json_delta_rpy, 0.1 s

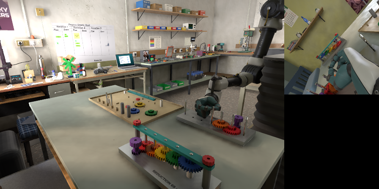R 541 -83 900, 39 92 -3, 92 -39 0, 0, tips 18 36 106, 20 53 107, 7 45 65, -10 42 57, -22 41 52. Base. Camera 1068 313 1160, -46 -84 -30, -87 49 -3

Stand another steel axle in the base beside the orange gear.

{"arm": {"position": {"x": -0.3, "y": -1.4, "z": -0.2}}}
